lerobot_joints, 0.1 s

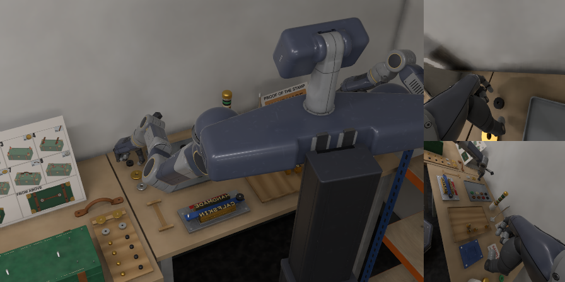R joints 87 71 -74 108 97 -80 -33, 400 -298 1106, 0 0 -100, 62 78 0, 20, tips 17 22 106, 17 71 107, 6 44 75, -10 40 66, -22 39 60. L joints 30 47 -52 37 1 -58 72, 624 408 818, 0 0 -100, -54 -84 0, 40, tips 15 -8 119, 15 -82 116, 6 -44 74, -10 -41 66, -21 -40 60. Torso joints 685. Base. Camera -804 438 2147, 73 -17 -66, -23 -97 0
{"right_j1.pos": 87.0, "right_j2.pos": 71.0, "right_j3.pos": -73.7, "right_j4.pos": 108.5, "right_j5.pos": 96.9, "right_j6.pos": -79.7, "right_j7.pos": -33.3, "right_grip.pos": 21, "right_thumb_x.pos": 17.0, "right_thumb_y.pos": 22.2, "right_thumb_z.pos": 106.1, "right_index_x.pos": 16.9, "right_index_y.pos": 71.4, "right_index_z.pos": 107.1, "right_middle_x.pos": 6.2, "right_middle_y.pos": 43.8, "right_middle_z.pos": 74.5, "right_ring_x.pos": -10.1, "right_ring_y.pos": 40.2, "right_ring_z.pos": 66.1, "right_little_x.pos": -21.5, "right_little_y.pos": 39.2, "right_little_z.pos": 59.6, "left_j1.pos": 30.2, "left_j2.pos": 47.2, "left_j3.pos": -52.2, "left_j4.pos": 37.0, "left_j5.pos": 0.5, "left_j6.pos": -57.7, "left_j7.pos": 72.3, "left_grip.pos": 42, "left_thumb_x.pos": 15.2, "left_thumb_y.pos": -8.1, "left_thumb_z.pos": 118.7, "left_index_x.pos": 15.0, "left_index_y.pos": -82.5, "left_index_z.pos": 116.4, "left_middle_x.pos": 6.5, "left_middle_y.pos": -43.6, "left_middle_z.pos": 74.2, "left_ring_x.pos": -10.2, "left_ring_y.pos": -40.6, "left_ring_z.pos": 65.7, "left_little_x.pos": -21.2, "left_little_y.pos": -39.6, "left_little_z.pos": 59.6, "t1.pos": 685.1, "forward.pos": 0.0, "left.pos": 0.0, "turn_left.pos": 0.0}

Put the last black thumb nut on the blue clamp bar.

{"right_j1.pos": 87.0, "right_j2.pos": 71.0, "right_j3.pos": -73.7, "right_j4.pos": 108.5, "right_j5.pos": 96.9, "right_j6.pos": -79.7, "right_j7.pos": -33.3, "right_grip.pos": 21, "right_thumb_x.pos": 17.1, "right_thumb_y.pos": 22.7, "right_thumb_z.pos": 106.0, "right_index_x.pos": 16.9, "right_index_y.pos": 71.4, "right_index_z.pos": 107.1, "right_middle_x.pos": 6.2, "right_middle_y.pos": 43.8, "right_middle_z.pos": 74.9, "right_ring_x.pos": -10.1, "right_ring_y.pos": 40.4, "right_ring_z.pos": 66.8, "right_little_x.pos": -21.3, "right_little_y.pos": 39.2, "right_little_z.pos": 59.5, "left_j1.pos": 28.5, "left_j2.pos": 47.4, "left_j3.pos": -51.9, "left_j4.pos": 33.0, "left_j5.pos": 0.2, "left_j6.pos": -54.6, "left_j7.pos": 73.4, "left_grip.pos": 28, "left_thumb_x.pos": 16.2, "left_thumb_y.pos": -19.1, "left_thumb_z.pos": 106.7, "left_index_x.pos": 16.0, "left_index_y.pos": -73.5, "left_index_z.pos": 107.4, "left_middle_x.pos": 6.5, "left_middle_y.pos": -43.7, "left_middle_z.pos": 73.5, "left_ring_x.pos": -10.2, "left_ring_y.pos": -40.6, "left_ring_z.pos": 65.2, "left_little_x.pos": -21.8, "left_little_y.pos": -39.7, "left_little_z.pos": 59.2, "t1.pos": 685.1, "forward.pos": 0.0, "left.pos": 0.1, "turn_left.pos": 0.0}
